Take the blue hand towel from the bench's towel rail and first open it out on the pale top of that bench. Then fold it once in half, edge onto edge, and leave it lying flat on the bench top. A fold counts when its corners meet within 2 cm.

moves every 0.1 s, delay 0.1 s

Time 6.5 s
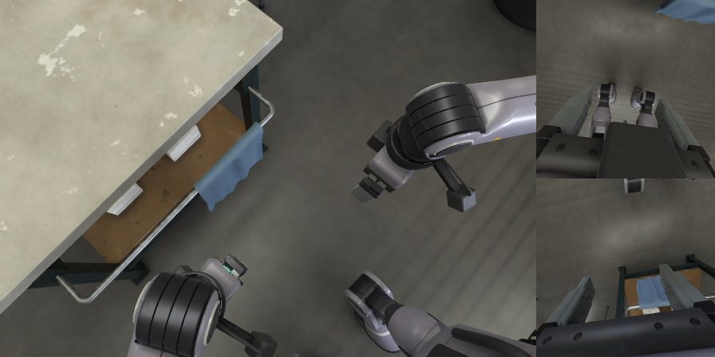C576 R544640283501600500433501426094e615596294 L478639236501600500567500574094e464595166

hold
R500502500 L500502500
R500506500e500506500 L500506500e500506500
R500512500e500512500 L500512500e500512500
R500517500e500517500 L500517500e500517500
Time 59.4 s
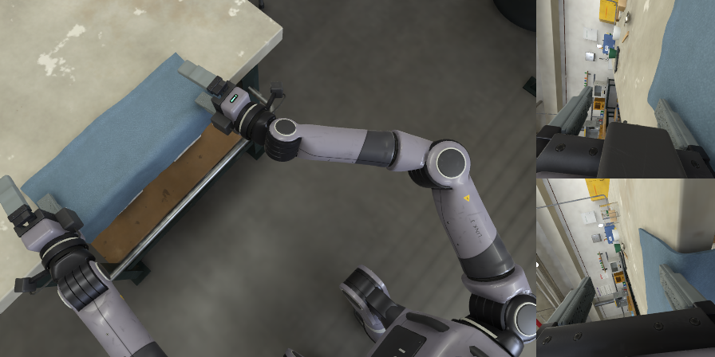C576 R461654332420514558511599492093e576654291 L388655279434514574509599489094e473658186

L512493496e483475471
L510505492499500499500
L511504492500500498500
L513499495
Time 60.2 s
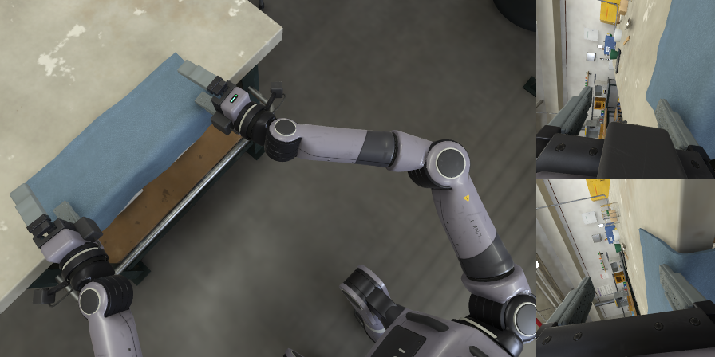C576 R461654332420513559511599492093e576654291 L401652274434514574509599489094e461646166

L507512498e492516494
L500510500e496511499
R498503502 L499504502
R493503506 L493503507
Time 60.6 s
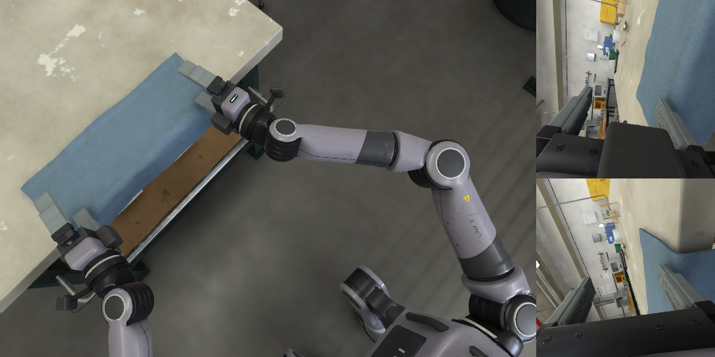C576 R461654332420513559511599492093e576654291 L406655272434514574509599490094e457651161

R487504511 L488502512e505509515
R485504514 L485503514e506514520
R484504515 L484504514
R484505515 L484504514
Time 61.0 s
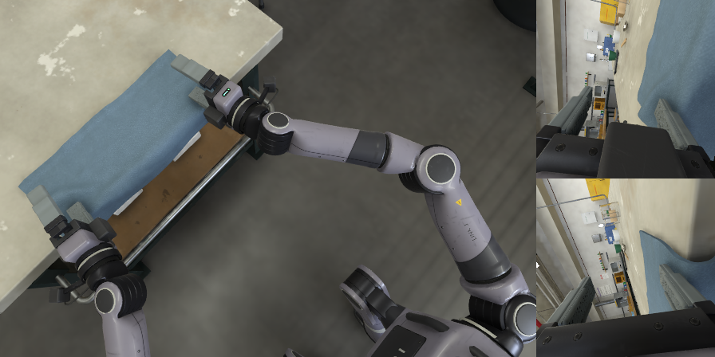C576 R457654336420514558511599492093e571654288 L402655276434514574509599490093e459654166

R484505514 L484504515
R485505514 L485503514
R486505513 L486503513
R491504509 L491503508
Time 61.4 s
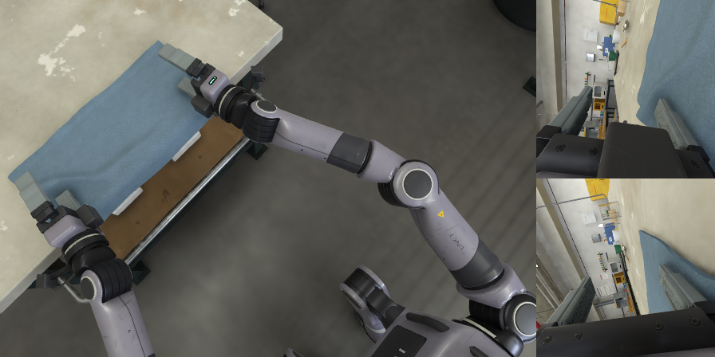C576 R451654341420514558511599492093e560656281 L396655281434514574509599490093e465656177

R497503504 L497502503
R500496500 L500494499
R502489499 L502487498
R502488498 L502488498
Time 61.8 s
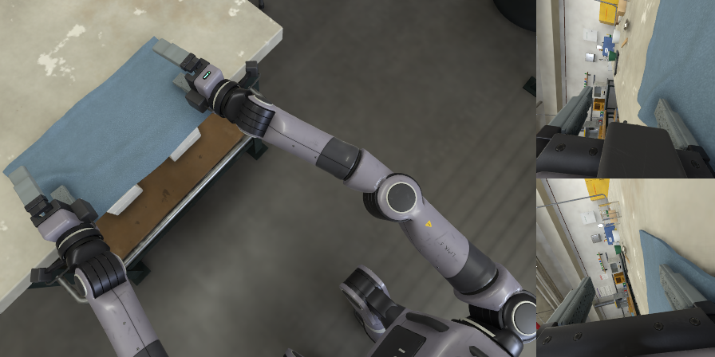C576 R449654343420514558511599492094e555657276 L394655283434514574510599489094e470657183

hold
R500500500
hold
hold
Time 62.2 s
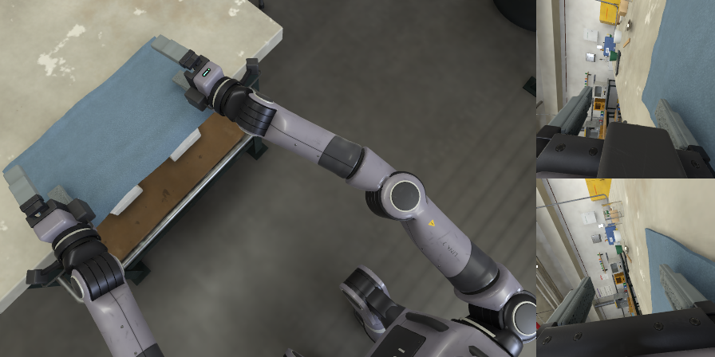C576 R449651342420514559511599492094e556655277 L395652282434514574509599489094e470656182

hold
hold
L500499500
L500498499
hold
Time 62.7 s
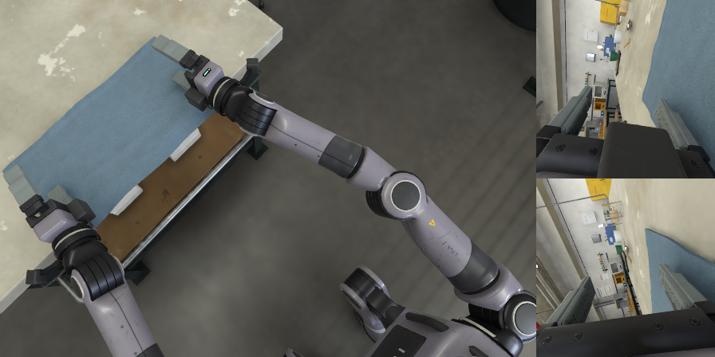C576 R449651342420514559511599492094e556655277 L395652282434514574509599490094e470656182

hold
hold
R508501497 L504502493
R516503494 L508504485
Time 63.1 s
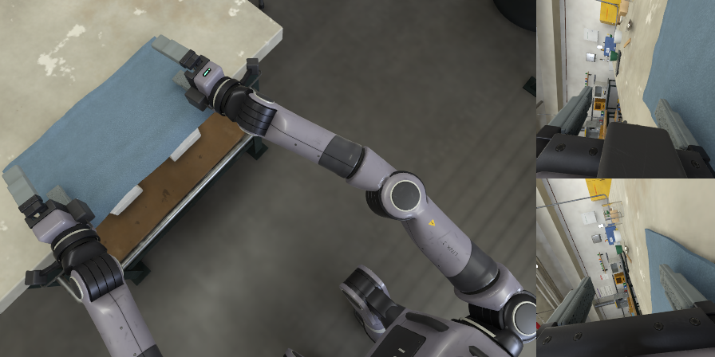C576 R449651342420514559511599492094e556655277 L395651282434514574509599490094e469655182

R520505494 L508506481
R513509494 L507509488e486497477
R506511497 L503512495e494500489
R501508498 L501508499
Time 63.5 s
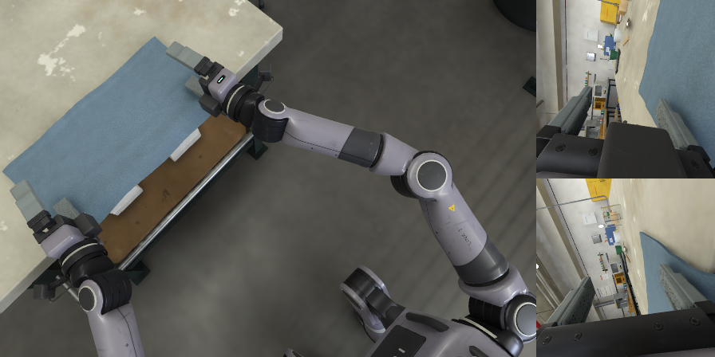C576 R456653340420514559511599492094e568653286 L398654276434514574509599490094e461653169

R500504500 L500504500
R498504502 L498502501
R496504504 L496502504
R493505507 L493502507
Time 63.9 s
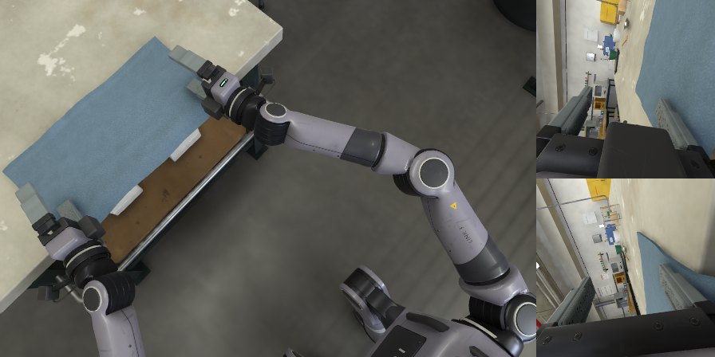C576 R456654340420513559511599492093e569654287 L398655276434514574509599490094e460653168

R490505509 L491502508
R489505510 L490503509
R489504510 L489502510
R489504509 L490500510
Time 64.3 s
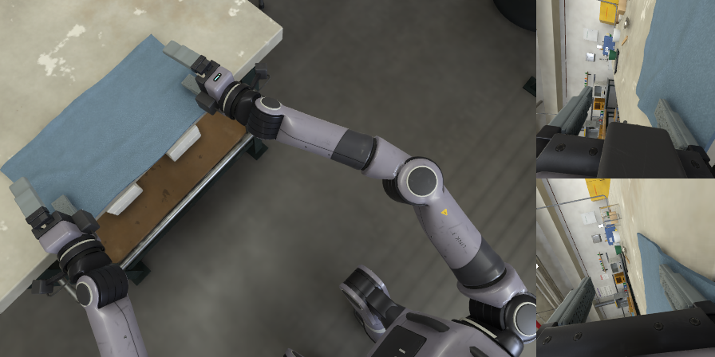C576 R453654343420514558511599492093e563655283 L395655279434514574509599490093e464655175

R491504508 L492502508
R495505505 L495502504
R498503503 L498501501
R500496501 L500494499
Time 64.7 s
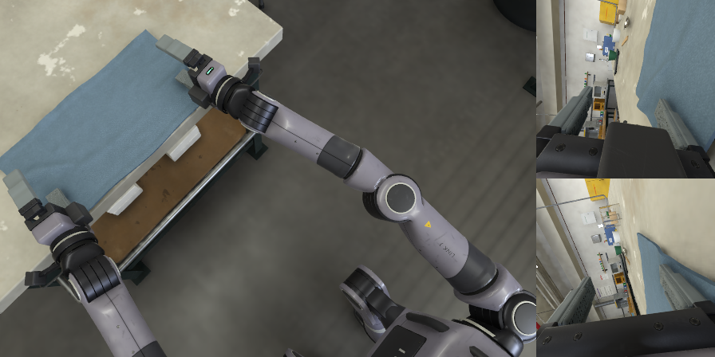C576 R450654345420514558511599492093e555658276 L392655282434514574509599490093e471658184

R502489499 L502486498
R503489498 L503487498
R502494499
L499500500
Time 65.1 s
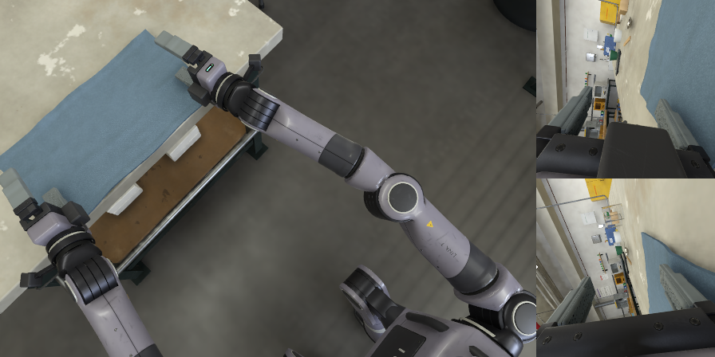C576 R450651345420514559511599492094e556656276 L393651281434514574509599490094e470655183

hold
hold
R501507499 L501508498
R502515498 L502515496
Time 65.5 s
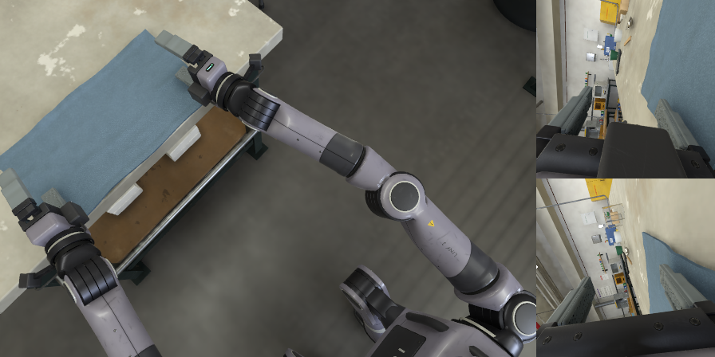C576 R450651345420514559511599492094e556656277 L392651281434514574509599490094e471655183

R502513498e510498509 L500513496
R502505497 L502505499
R504504495 L505502496e493493488
R508504493 L509502493e489488480
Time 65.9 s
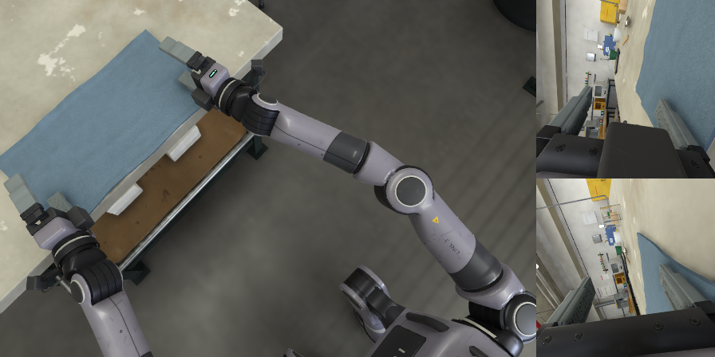C576 R451654344420513559511599492093e560655280 L393655280434514574509599490093e466655178

R511504490 L511502490
R511504490 L511502490
R507504493 L507502493
R503502497 L503501498
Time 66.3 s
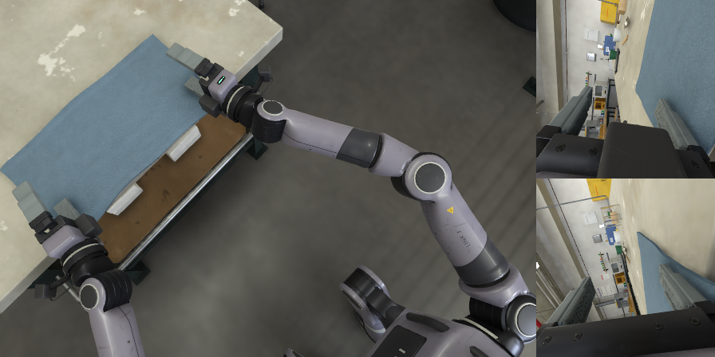C576 R455654340420513559510599492093e568652286 L397655276434513574509599490093e461651169

R502495498 L502493499e499501498
R505488495499500499496 L505486495499501499496
R517490483498497497500 L517489483497503498500
R529496472497495495492 L529496472496505497492
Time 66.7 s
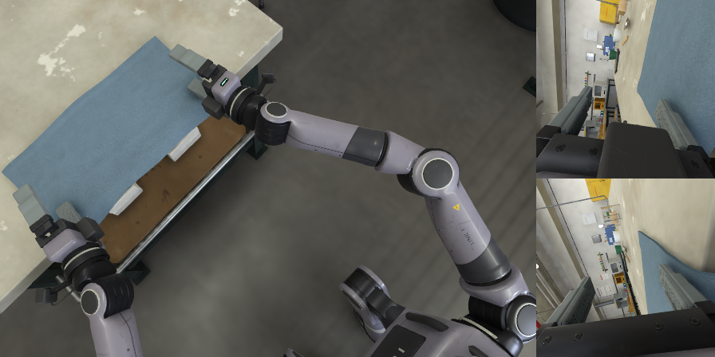C576 R457652339420514559511599491094e570651287 L399653275434515574510599489094e460651166

R534503469496494494500 L533504467495506496500e487488453
R531509471496493494487 L530509469494506495495e492490458
R526520478497496495500 L523520475496504496500e492502468
R520531487498499497495e521517511 L514531481498501498495e490520478
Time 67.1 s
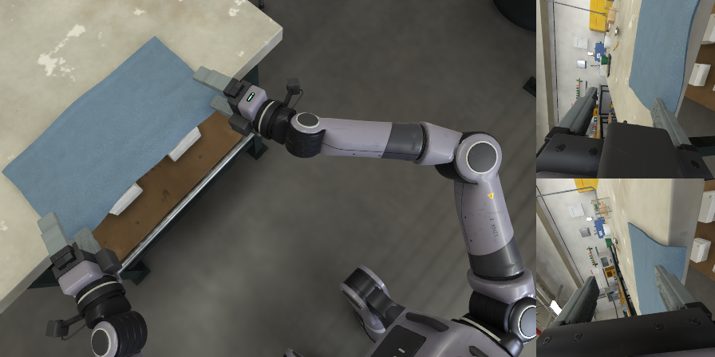C576 R470653327417523551520597488081e588646293 L412653262441523578514597481081e455646148

R514542494499501499500e514534513 L506542486499499499500e488537486
R511543499500502500500e509541511 L502542490499498500500e489543492
R506528500e503527506 L499528494
R502509501e501510502 L499509498
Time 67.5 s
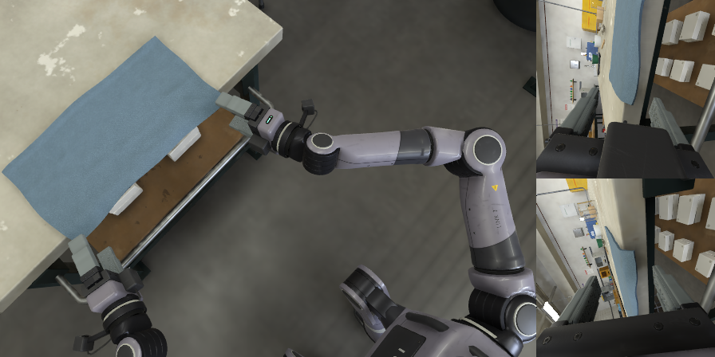C576 R477668323418526551522597486076e595658298 L416669255441526577515597479076e450659141

R500499500500500500500 L501499500501500500500
R500501500
hold
R499500501 L499500501
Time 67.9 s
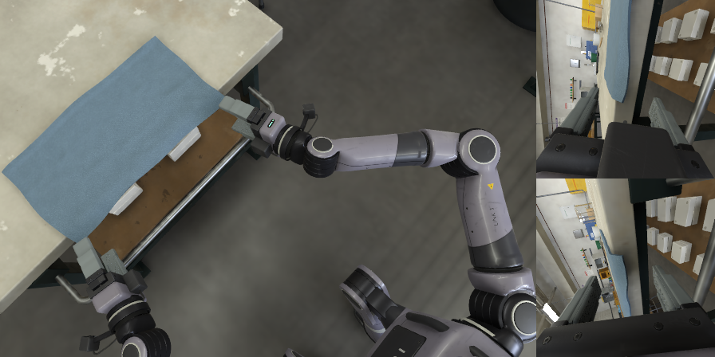C576 R478671323418526552522597486076e595661298 L416671254441525577516597480076e450661140

R493501509501501501500e493507499 L492501508501499501500e500507509
R487502516501502502500e486514499 L485503514501498501500e501514518
R485504519501503502500e484517498 L482504517501497501500
R485502518e482513496 L483501515502498501500
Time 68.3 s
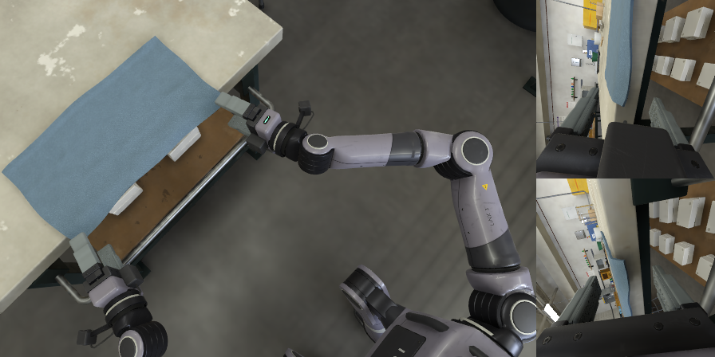C576 R475671327419524553520597487076e592664298 L412672258440525576515597481076e450664144

R485502517501501501500 L485500514
R486499514 L486499512
R492491508 L493491508
R498489502500500500495 L498489502500499500495e501492504
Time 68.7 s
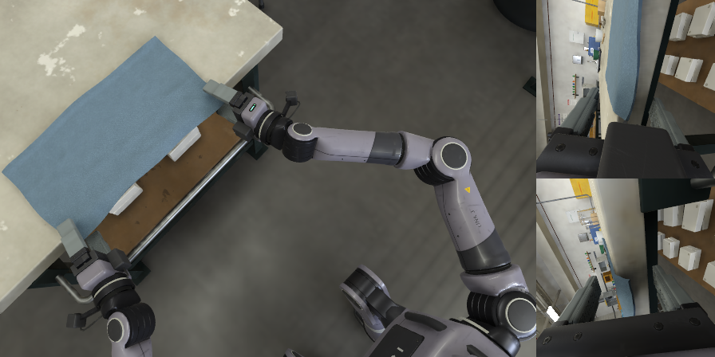C576 R468672334419522555519597487076e584667296 L405672264438523575515597483076e451666152

R499484501 L501487499e501488499
R500482500501500501461 L501487499500500500462e501491499
R500494499 L500495499e500499500
R501501499501500501460 L501501499500500500460e499502499
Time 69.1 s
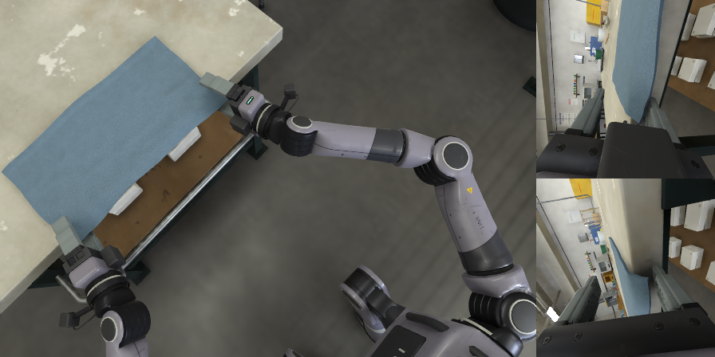C576 R468667334420524555519597487076e584663295 L405667264438523575515597483046e452663153

R501496499502500502460 L502505498500500501462e499502497
R500494500502500503463 L501495499
R499492501 L501505499
R498505501 L500506499
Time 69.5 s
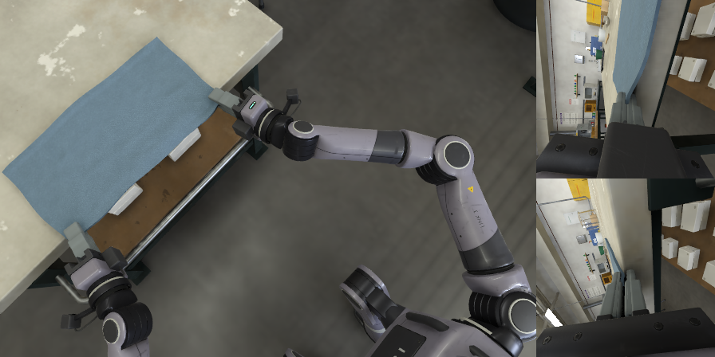C576 R470667333420523555519597486006e585664296 L406668264438522575514597483003e452663152

L501504500
R500507500 L501502499
R500507499
L500501499
